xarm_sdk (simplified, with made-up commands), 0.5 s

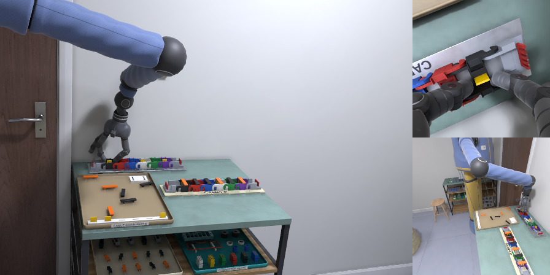R 744 -132 49, -1 21 -98, -42 89 20, 57, tips 0 -22 176, 15 24 178, -15 91 178. Base. Camera -618 -1372 717, 83 48 -29, 52 -85 10
arm.set_servo_cartesian([743.6, -131.8, 48.7, 168.6, 4.7, -155.5])
arm.set_gripper_position(320)
arm.move_thumb(0.0, -22.3, 176.1)
arm.move_index(15.2, 23.9, 178.5)
arm.move_middle(-15.2, 91.1, 178.0)
base.move(0.0, 0.0, 0.0)

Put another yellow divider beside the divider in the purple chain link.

arm.set_servo_cartesian([726.2, -147.9, 74.2, 169.1, 4.5, -153.4])
arm.move_thumb(0.0, -22.2, 176.2)
arm.move_index(15.2, 24.0, 179.0)
arm.move_middle(-15.2, 90.8, 178.1)
base.move(0.0, -0.1, 0.0)
